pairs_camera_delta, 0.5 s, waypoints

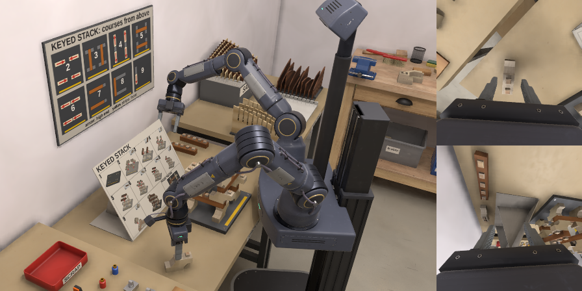R -224 -73 1881, -19 97 -14, 98 18 -9, 64. L -136 337 1409, -6 85 52, -29 -51 81, 52. Base. Camera 1105, 6 -85 -52

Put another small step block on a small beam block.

R: position x=-103 y=+77 z=-9 rotation rx=-10.3 ry=+16.1 rz=+10.6 | L: position x=+0 y=+0 z=+0 | base forward=+0 left=+0 turn_left=+0.0
